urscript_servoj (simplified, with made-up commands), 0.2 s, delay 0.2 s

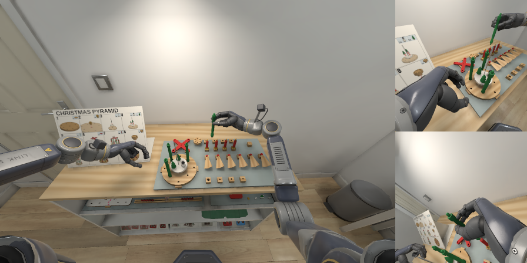R joints 26 42 -25 76 84 -65 24, 607 -75 236, -9 97 -21, 100 9 0, 11, tips 15 34 124, 24 60 125, 7 60 125, -11 42 56, -22 42 50. L joints 77 104 -116 100 -23 31 152, 452 241 141, -15 -55 -82, -96 27 0, 31, tips 15 -24 124, 24 -70 125, 6 -70 125, -10 -40 66, -21 -39 60. Torso joints 626. Base. Camera 118 1 614, 74 0 -67, 1 -100 0
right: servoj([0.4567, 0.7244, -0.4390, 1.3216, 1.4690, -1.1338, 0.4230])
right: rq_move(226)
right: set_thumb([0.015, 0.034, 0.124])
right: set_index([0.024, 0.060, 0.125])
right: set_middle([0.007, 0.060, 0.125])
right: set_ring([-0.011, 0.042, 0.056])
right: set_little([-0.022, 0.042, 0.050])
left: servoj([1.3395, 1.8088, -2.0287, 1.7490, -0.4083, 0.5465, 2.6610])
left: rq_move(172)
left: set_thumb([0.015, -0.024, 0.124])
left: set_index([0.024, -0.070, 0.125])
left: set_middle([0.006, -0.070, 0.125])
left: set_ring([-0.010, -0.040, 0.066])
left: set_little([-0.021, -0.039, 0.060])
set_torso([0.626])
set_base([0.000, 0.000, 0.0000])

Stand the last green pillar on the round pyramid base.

right: servoj([0.5046, 0.5222, -0.5058, 1.5915, 1.3586, -1.0851, 0.5299])
right: rq_move(255)
right: set_thumb([0.017, 0.047, 0.120])
right: set_index([0.023, 0.054, 0.124])
right: set_middle([0.006, 0.054, 0.122])
right: set_ring([-0.011, 0.043, 0.056])
right: set_little([-0.021, 0.042, 0.050])
left: servoj([1.3383, 1.8068, -2.0301, 1.7477, -0.4090, 0.5454, 2.6603])
left: rq_move(173)
left: set_ring([-0.010, -0.041, 0.066])
set_base([0.000, 0.000, 0.0002])
